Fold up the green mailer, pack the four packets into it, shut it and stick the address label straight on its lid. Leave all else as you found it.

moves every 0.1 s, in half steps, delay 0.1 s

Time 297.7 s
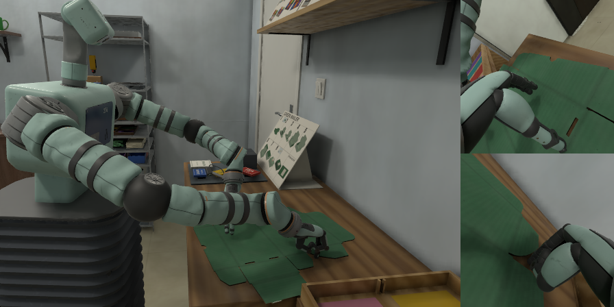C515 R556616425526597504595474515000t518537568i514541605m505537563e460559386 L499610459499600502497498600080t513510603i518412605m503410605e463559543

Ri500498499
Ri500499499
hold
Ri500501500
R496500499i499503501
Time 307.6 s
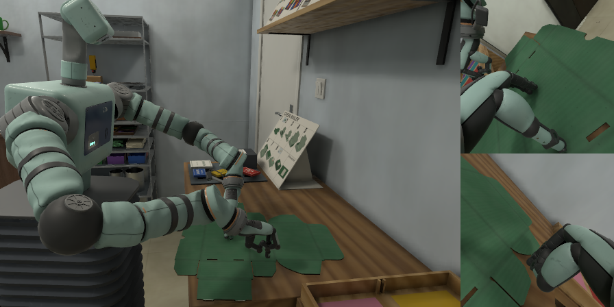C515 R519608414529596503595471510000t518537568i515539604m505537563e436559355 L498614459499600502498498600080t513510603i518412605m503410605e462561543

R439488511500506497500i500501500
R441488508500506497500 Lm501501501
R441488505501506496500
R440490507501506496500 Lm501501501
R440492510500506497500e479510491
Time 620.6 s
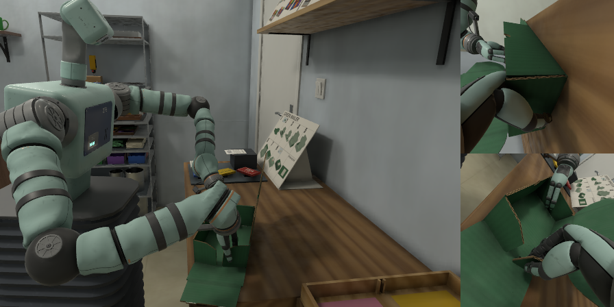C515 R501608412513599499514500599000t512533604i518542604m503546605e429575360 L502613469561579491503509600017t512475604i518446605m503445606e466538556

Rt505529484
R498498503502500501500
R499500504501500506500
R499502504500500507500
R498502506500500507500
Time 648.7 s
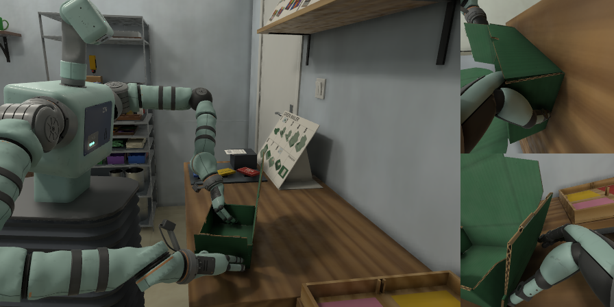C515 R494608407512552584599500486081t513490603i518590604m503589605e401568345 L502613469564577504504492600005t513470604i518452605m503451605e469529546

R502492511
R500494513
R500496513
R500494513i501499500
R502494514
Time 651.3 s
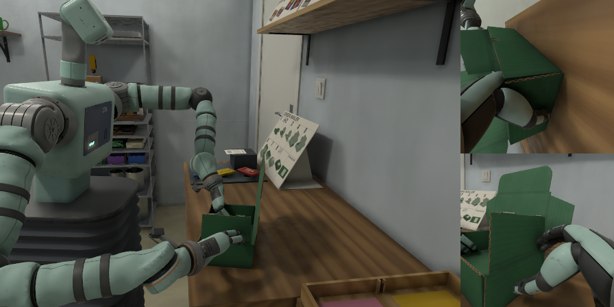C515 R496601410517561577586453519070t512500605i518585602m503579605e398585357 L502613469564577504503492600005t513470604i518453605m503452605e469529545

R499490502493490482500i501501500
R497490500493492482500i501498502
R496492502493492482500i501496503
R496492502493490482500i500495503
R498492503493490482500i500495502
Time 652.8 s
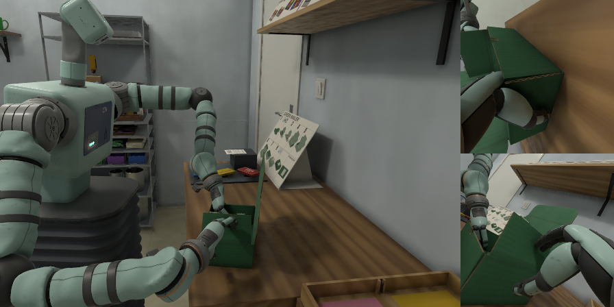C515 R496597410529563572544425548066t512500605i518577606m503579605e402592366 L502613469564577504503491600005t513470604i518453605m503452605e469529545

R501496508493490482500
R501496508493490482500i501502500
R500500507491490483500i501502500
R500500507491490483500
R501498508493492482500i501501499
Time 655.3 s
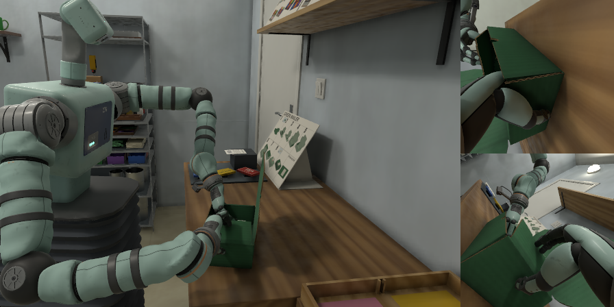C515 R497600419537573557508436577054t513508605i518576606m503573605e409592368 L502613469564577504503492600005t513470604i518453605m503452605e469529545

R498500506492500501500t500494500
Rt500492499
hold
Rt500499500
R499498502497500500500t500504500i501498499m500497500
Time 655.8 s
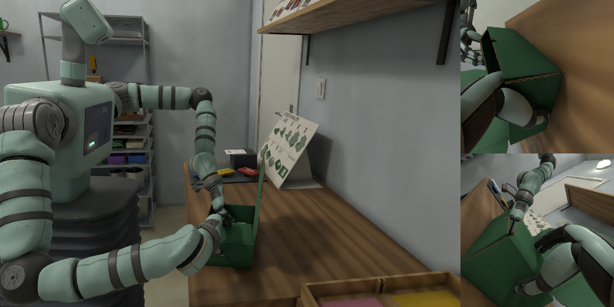C515 R497601420537575554508439579061t513502604i517575605m503576605e410591368 L502613469564577504503492600005t513471604i518453605m503452605e469529545

R500498503492500501500t500506500i500496500m500495500
R500500503486500502500i500494500m500495500
R499502502483500502500t500502500i500498500m500498500
R499502502483500502500t500510500i500491500m500497500
R499502502484500501500t501523497i500483499m500493499
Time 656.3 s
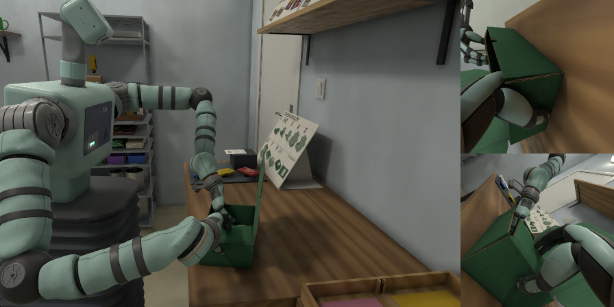C515 R497602420535582545509449585051t513508604i517573605m503571605e411589365 L502613469564577504503492600005t513470604i518453605m503452605e469529545

R499500502484500501500t502533493i500476497m500489498
R499500504483500502500t502522496i500485498m500493499
R500498507483500502500t502517496i500491498m500493499
R498498509483498502500t503508499i500500501m500499501
R498500509486498502500t502502500i500504501m500501501
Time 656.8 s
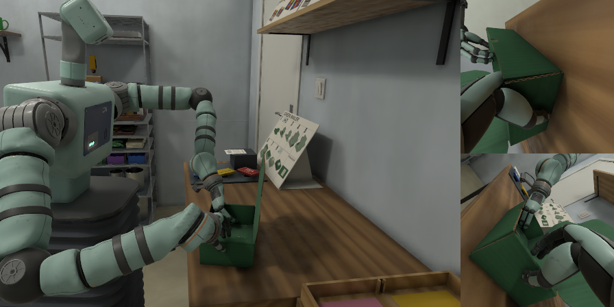C515 R497603419534589531510463593027t512519604i517557604m503560604e414585362 L502613469564577504504492600005t513471604i518453605m503452605e469529546

R500498507492500501500m500503501
Rt501503499i500504500
Rt501502499m500502500
Rt501501499i500502500
Rt501501500
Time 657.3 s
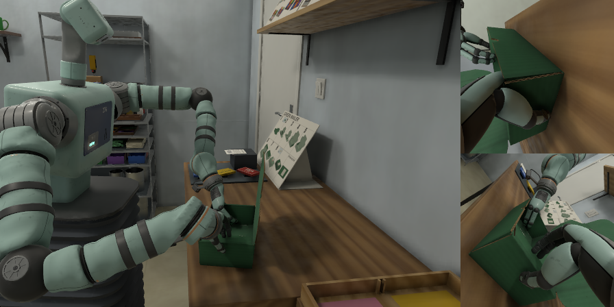C515 R497603419533590528510467594035t513515604i517562605m503563605e415584361 L502613469564577504503492600005t513471604i518453605m503452605e469529545

Rt500501500
Rt500501500m500501500
Rt500501500
R499500502
R498504503492500501500t500501500
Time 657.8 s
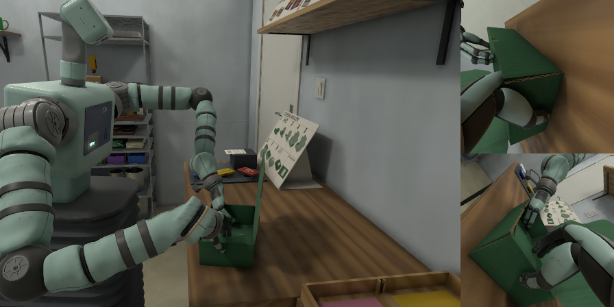C515 R497603419533590528510467594037t512514604i517563605m503564605e415584361 L502613469564577504503491600005t513471604i518453605m503452605e469529545

R498508503486500502500t500499500
R500510503484500501500i500501500
R500510503484500501500
hold
R500502500
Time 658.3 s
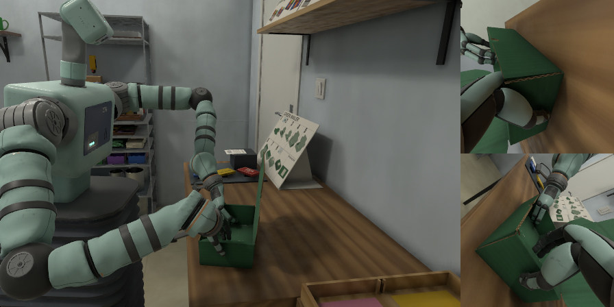C515 R497605420533593518511478597038t512514604i517565605m503564605e417583360 L502613469564577504503492600005t513471604i518453605m503452605e469529545

hold
hold
R498504499494500501500t500503501i501501501m500498501
R500508497489500502500t501504500i501498500m500500501
R500510497486500502500t501507499i501496500m500499500
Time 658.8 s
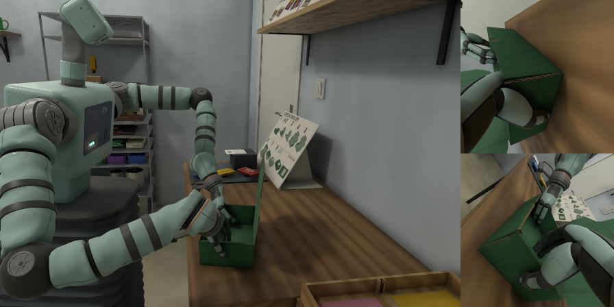C515 R497606419532594514511482598037t513515605i517565605m503564605e417582360 L502613469564577504503491600005t513471604i518453605m503452605e469529545

R498508496489500502500t501507499i500494500m500497500
R498504499494500501500i500495500m500497499
Rt500504500i500495500
Rt500504499i500495499m500497499
Rt500505499
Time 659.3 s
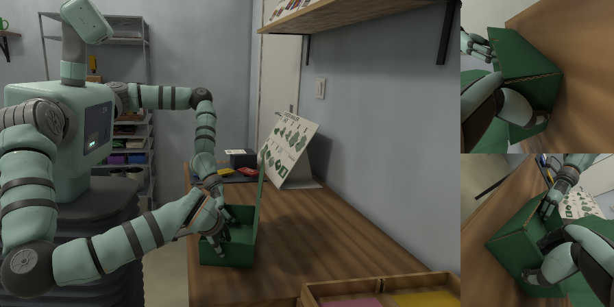C515 R497608419531595509511487599028t513520604i517562605m503561605e418581360 L502613469564577504503491600005t513471604i518453605m503452605e469529545

Rt500506499i500494499m500497500
Rt501507499
Rt501508498i500494499
Rt501506499m500498500
Rt501504500i500497500m500499500
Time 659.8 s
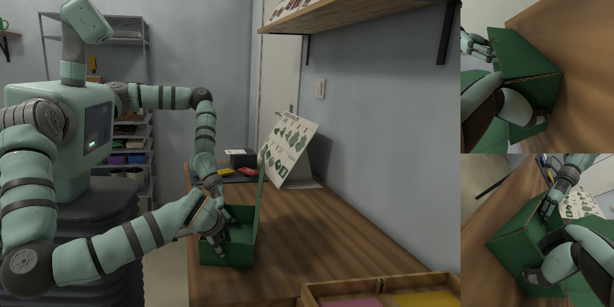C515 R497608418531595509511487599025t513522604i517560605m503559605e418581360 L502613469564577504503491600005t513471604i518453605m503452605e469529545

Rt500502500i500498500
hold
R498500499497500500500t501512497i500492498m500497499
R498502499t502516496i500489498m500496499
R498504499497500500500t502517495i500488497m500494498
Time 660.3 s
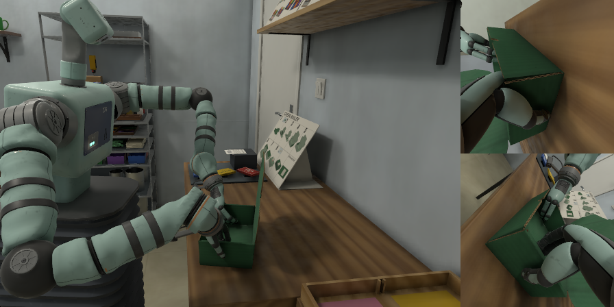C515 R497608418531595508511488599022t513524604i517558605m503558605e418581360 L502613469564577504503491600005t513471604i518453605m503452605e469529545

R501504498497500500500t502517495i500489497m500494498
R500504500497500500500t503517495i500490498m500494499
R500506500496500499500t503517495i500490497
R500510500t503517494i499489497m500495499
R501512498496500502500t503518493i499488496
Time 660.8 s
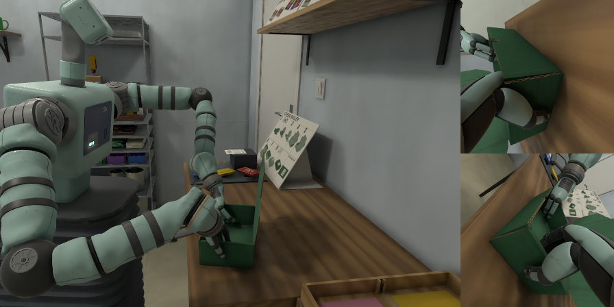C515 R497609417532595505511491599016t512527603i518555605m503555604e419581359 L502613469564577504503491600005t513471604i518453605m503452605e469529545

Rt504519493i499487496m501494498
Rt504516494i500488496
Rt504515495i500489497m501495498
Rt503514495i500490497
Rt503513496
R501506498
R500500500499498502500t503514495m500495499
R500500500
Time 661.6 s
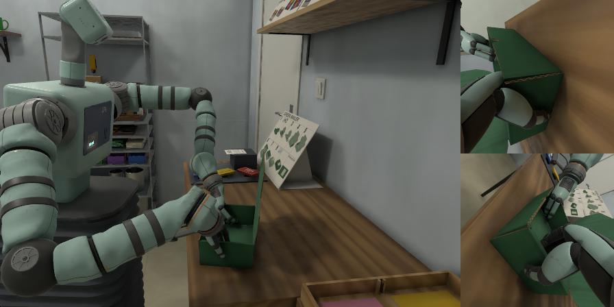C515 R497609417530595504510492599016t513527603i517555605m504555604e419580359 L502614469564577504503491600005t513471604i518453605m503452605e469529545

hold
R499500502
Lt501489497i500504499m500502499
hold
R500500500498500499500t504524490i500483494m500492497
Rt505526488i500482493m500491496
R500500497497500500500t505527487i499480492m500490496
Rt504528487i499481493
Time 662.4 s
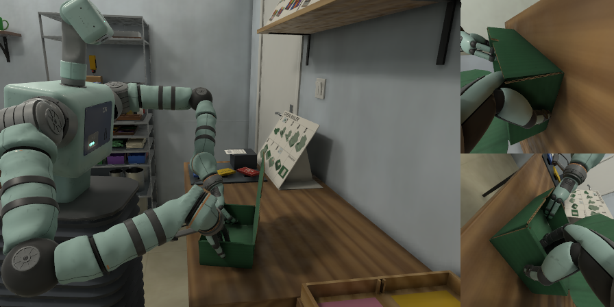C515 R497608417531595504510493599014t513528603i518554604m503554604e420580359 L502613469564577504503492600005t513471604i518453605m503452605e469529545

R500500497
hold
hold
hold
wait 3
R498500499503500500500
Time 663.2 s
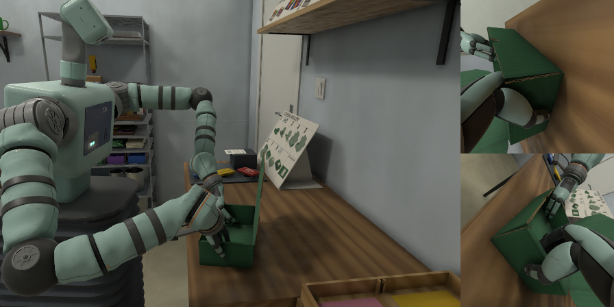C515 R497608417531595503510493599014t513528603i519555605m503554604e420579359 L502613469564577504503492600005t513470604i518453605m503452605e469529545

R500500497506500499500
R501500498508500499500
R500500500508500499500
R500498500508502499500
R500498500508500499500
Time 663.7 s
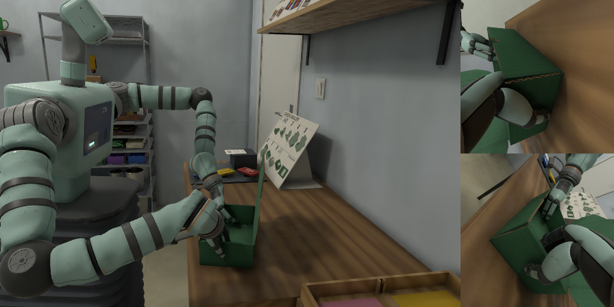C515 R497608417531594510510486599013t513529603i519555605m503554604e418581359 L502613469564577504503491600005t513471604i518453605m503452605e469529545

hold
hold
R500498500504502501500t504522490i498482493
R500498500508502499500t503517493i498486495m501492497
R500500500510500497500
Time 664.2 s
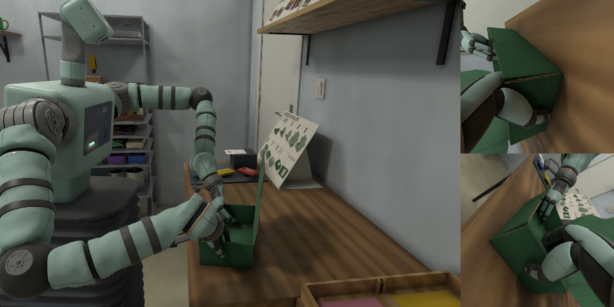C515 R497608417532593516510480598014t513529603i518554605m504555604e416582360 L502613469564577505503491600005t513471604i518453605m503452605e469529545

R500500500508500499500t504520492i499484494m500491497
R500498500508500499500t505523490i499482493m500490496
R498498499508500499500t505526488i499480492m500489495
R499498502506500499500
R499498502i501482492
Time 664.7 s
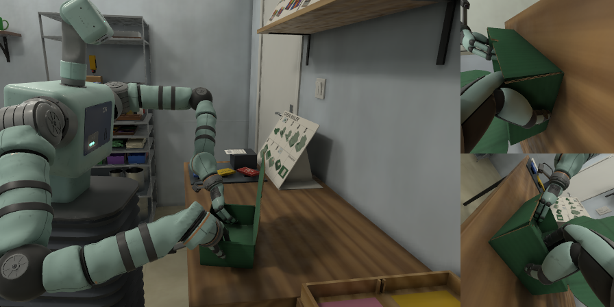C515 R497608416533592521509474596010t512530603i515551604m503553604e415583360 L502613469564577505503491600005t513471604i518453605m503452605e469529545

Ri502484493
Rt506525488i501487494m500492497
hold
Rt504522490i500488496m500493498
R499500504t504515494i501493498m500496499
R499502504t503510497i501496499m500497499
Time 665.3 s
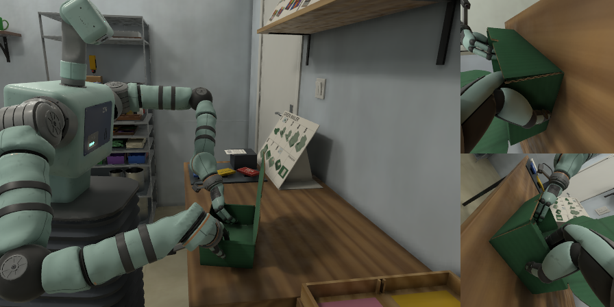C515 R497608416533592521509474596005t513532603i517548604m503550604e414583360 L502613469564577504503491600005t513471604i518453605m503452605e469529545

Rt503507498i500498499m500498499
Rt503504499i500499500
Rt503503499i500501500m500499499
Rt502502500m500499500
Rt502501500i500501500
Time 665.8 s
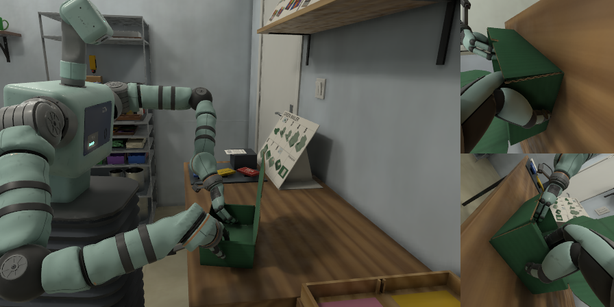C515 R497609416533592522509474596008t513530603i517550604m503551604e414583360 L502613469564577504503491600005t513471604i518453605m503452605e469529545

Rt502501500m501500500
R499500504t502501500
Rt501501500
Rt500501500m500501501
Lt500492498i499503499m500501500
Ri500501500 L497502500t500497499i500501500m500501500
L497498500t500501500i500499500m500499500
Lt500501500
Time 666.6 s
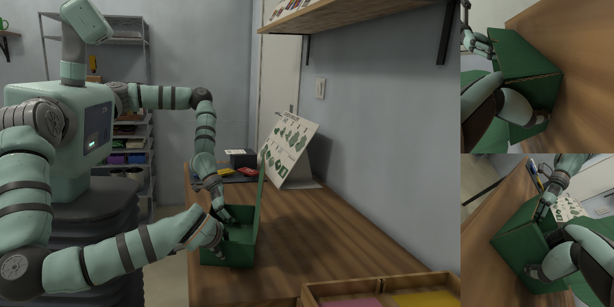C515 R497609416533592522510474596011t513528604i517551604m504552605e414584360 L502613469564577505503491600006t513471605i518453605m503452605e469529545

L499496502t500502500i500498500m500498500
Lt500502500i500497500m500497500
Rm500499500 Lt500505500i500492500m500494500
L497496500t500512500i500488500m500489500
Lt500517499i500486500m500486500
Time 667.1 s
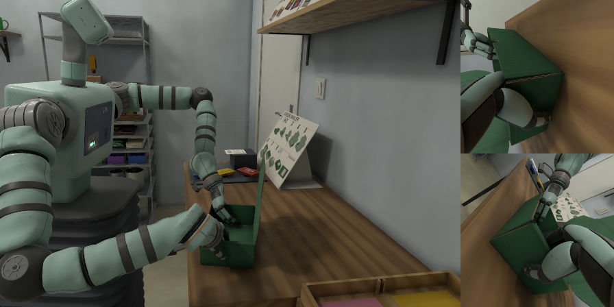C515 R497609416533592522510474596011t513528604i517551604m504552605e414584360 L502613469564577505503491600016t513476605i518447605m503447605e469529545

Ri500499501 Lt500516499
Lt500512498
Ri500499500 Lt500507499
Rt500503500m500499500 Lt500503499
Ri500499500 Lt500494501i500504500m500502500e495526516
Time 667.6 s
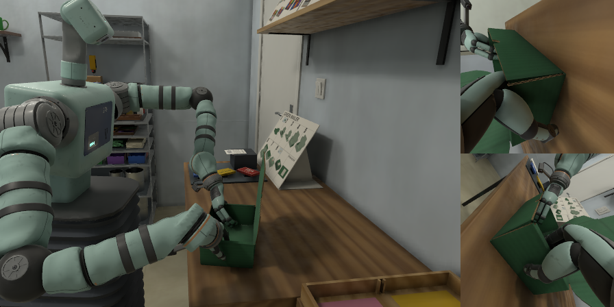C515 R497609416533592522510474596010t513529604i517550605m504551605e414584360 L502613469564577505503491600047t513495603i518435605m503435605e469528545

Ri500499500 Lt501481499i499511498m500505499e489554537
Rm500498499 L499498502t502469496i499518496m500509498e483570542
Rt501503499 Lt502471494i499516496m500508498e478576539
Lt499508502i500489502m500495501e472580534
Ri500499500m500499500 Lt498519503i501483503e467584527
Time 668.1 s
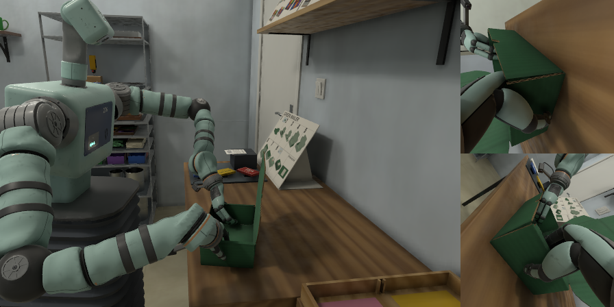C515 R497609416533592521510474596009t512528604i517549605m504550605e414584360 L502613469564577505503491600011t514471602i517451602m503443603e464546556

Lt498522503i501483503e463588519
L497496500t499515500i501494500e470566513
L498492503t500509500i500499500
L496484502498502503500t501504500
L496472502494506511500t501499500
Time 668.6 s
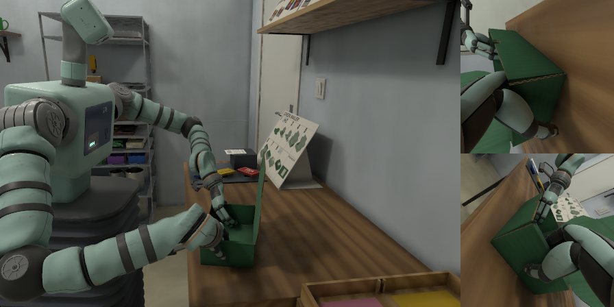C515 R497609417533592522509474596008t512529604i517549605m504550605e414584360 L502612469564577504504491600048t512495605i518434605m503435605e459558559

Rm500498499 L496466502493508515500t501493500
L496464505495508516500t500492500
Rt500503499 L499462502495504519500
L504458495494502521500
L504454491497500520500t500498500
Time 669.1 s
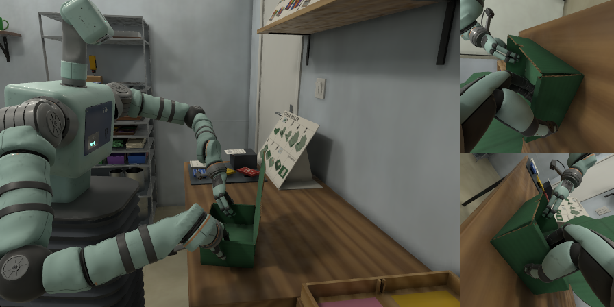C515 R497609417533592522509474596008t512529604i517549605m504550605e414584360 L501603469551586497510498599041t513488605i518435605m503435605e463544560

L504452491499500522500
L508458483498500519500
L510470470499500514500
L512478461502500514500
L512480458502500514500
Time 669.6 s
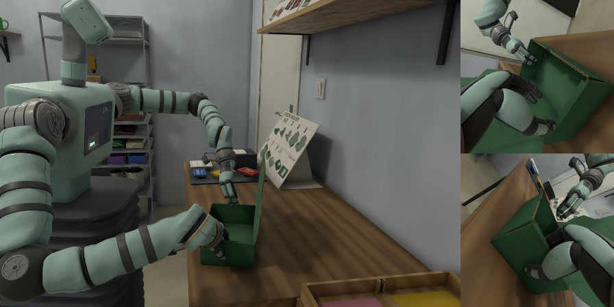C515 R497609417533592522510474596008t512529604i517549605m504550605e414584360 L503594463536593496510500599040t513487605i518435605m503435605e467534552

L510482460500500513500
L510484460500500513500
L509486459502500511500
L505492454500500507500
L502498451499500504500
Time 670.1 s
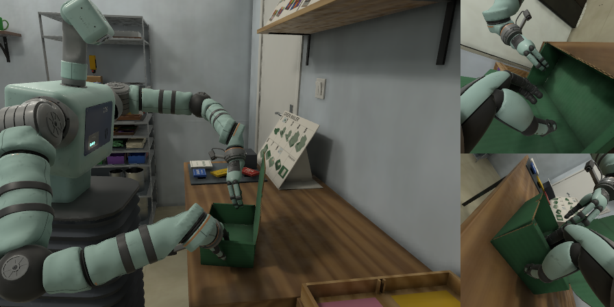C515 R497609417533592522510474596008t512529604i517549605m504550605e414584360 L506590451524597497510500599040t513487605i518435605m503435605e470534539

L500500450500498503500
L499500452500498503500
L499500452500500503500
L499500452499500504500
L499502452
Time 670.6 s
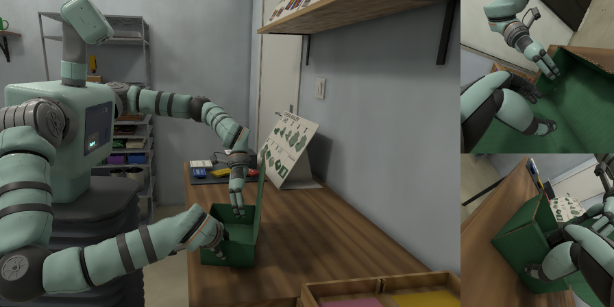C515 R497609417533592522510474596008t512529604i517549605m504550605e414584360 L507591437519598498510500600040t513487605i518435605m503435605e470536523

L499502452499500502500
L499500449500500503500
L497508455
L497522468
L496520482498500499500
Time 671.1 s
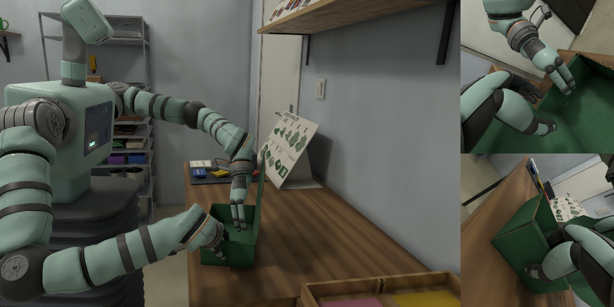C515 R497609416533592522510474596008t512529604i517549605m504550605e414584360 L507594423516599498510500599040t513487605i518435605m503435605e466540508

hold
hold
hold
hold
hold
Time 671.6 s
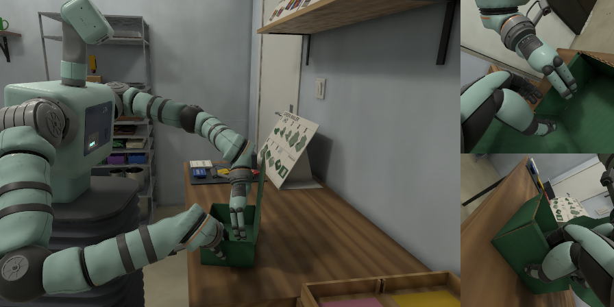C515 R497609416533592522510474596008t512529604i517549605m504550605e414584360 L507596422517599498510501599040t513487605i518435605m503435605e466541507

L498496503
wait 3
L498500503
L496502505
L495502504
L495502504
L496504505
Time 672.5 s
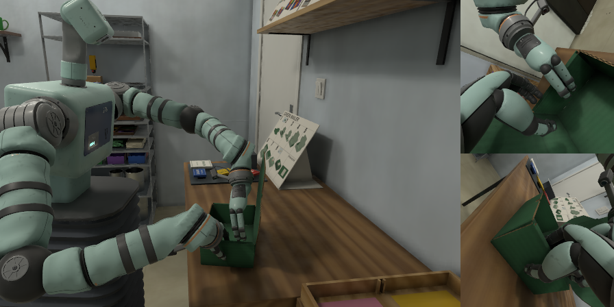C515 R497609417533592522509474596008t512529604i517549605m504550605e414584360 L507597422517599498510501599040t513487605i518435605m503435605e466542508

L498502503
L498504503
L498506503
L498508503
L498512503
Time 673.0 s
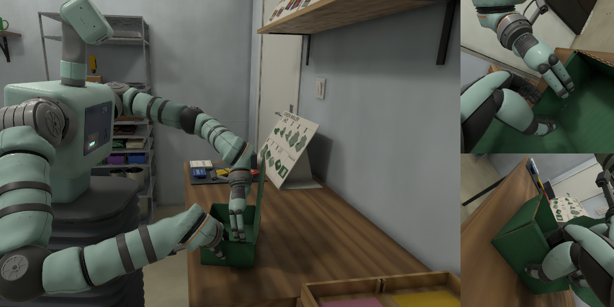C515 R497609417533592522510474596008t512529604i517549605m504550605e414584361 L506598422517599497510502599040t513487605i517435605m503435605e466543508

hold
hold
L498496506t500503500i501496501m500497500
L497478510t500508500i502489501m500492500
L493458525t500514500i502484500m500486500e514466528
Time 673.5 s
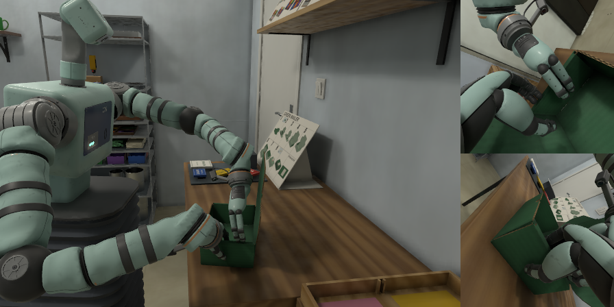C515 R497609416533592522510474596008t512529604i517549605m504550605e414584360 L506597423516599497510501599042t513488605i517433606m503433605e467542509

L490448543t500517500i500483499m500483500
L487458566500498503500t500517498i499486498m500483500
L490474583501496506500
L491484591501496508500
L492488592501496508500
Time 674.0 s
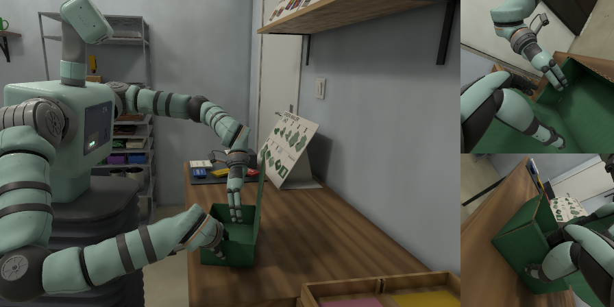C515 R497609417533592522509474596008t512529604i517549605m504550605e414584361 L504588438515599498508501600080t513509604i518412604m503411605e470534530

L496488590502496507500e498488579
L498488589501496506500
L495488589500496507500
L491486591501496508500
L481492594502496507500
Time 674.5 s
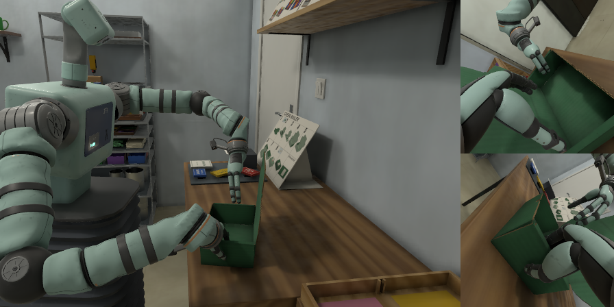C515 R497609417533592522509474596008t512529604i517549605m504550605e414584360 L503585465509600499503501600080t513511603i517411604m503411605e467532552

L472494597502496504500e467488583
L469500597500496503500
L468504594500496503500
L472504592499496504500
L475502592499496504500
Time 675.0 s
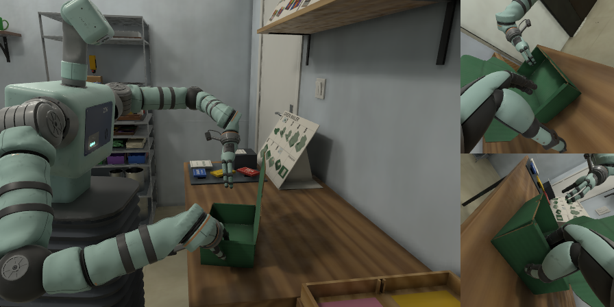C515 R497609417533592522509474596008t512529604i517549605m504550605e414584360 L496586488507600499499501600080t513511603i517411604m503410605e456530575

L477500593502496504500
L476500595502496504500e444486558
L475498599500496503500
L472496599500496503500
L468504599500496503500
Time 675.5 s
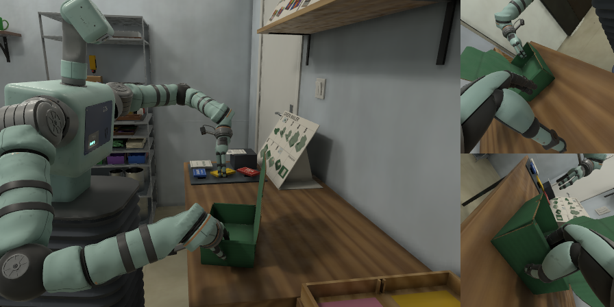C515 R497609417533592522509474596008t512529604i517549605m504550605e414583361 L490586514505600499495501600080t513511603i517411604m503410605e439527591

L469508597500496503500
L468504594502496504500
L470498593502496504500
L471498591500496503500
L474500591500496503500
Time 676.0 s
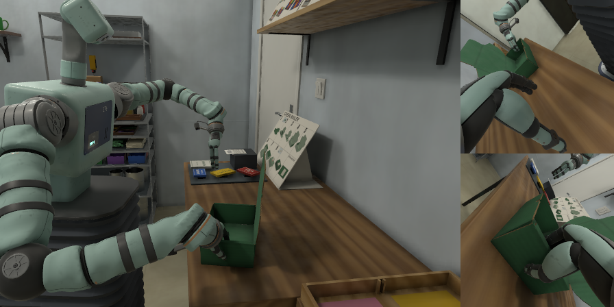C515 R497609417533592522509474596008t512529604i517549605m504550605e414583361 L482587539503600499491501600080t513511603i517411604m503410605e420522601

L472498589500496503500
L472496589500496503500
L471498591500496503500
L473500588500496503500
L480500565
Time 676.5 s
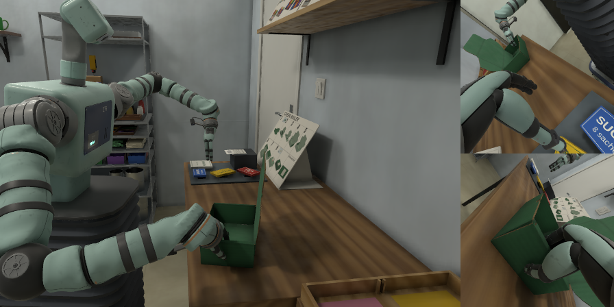C515 R497609417533592522509474596008t512529604i517549605m504550605e414583361 L474588565501600499487501599080t513511603i517411604m503410605e407515603

L486500542502498501500
L489500532
L488498529502498501500
L488500529
L488502529e490514503
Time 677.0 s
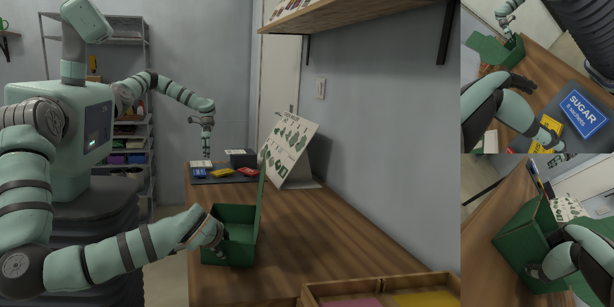C515 R497609417533592522510474596008t512529604i517549605m504550605e414583361 L471588576500600499485501599080t513511603i517411604m503410605e404513603

L488508539e487532507
L486514547502498501500e486536509
L486518552502496501500e487534507
L484526561500496500500
L483530572e490548507
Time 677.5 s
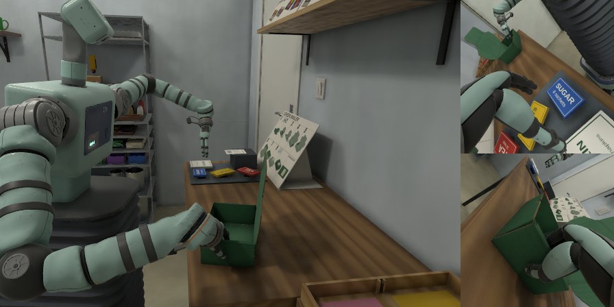C515 R497609417533592521510474596008t512529604i517549605m504550605e415584360 L468593589499600499484501599080t513511603i517411604m503410605e401522605

L482532577500498500500e487564507
L481534571502496501500e486572505
L486522545
L493506515
hold
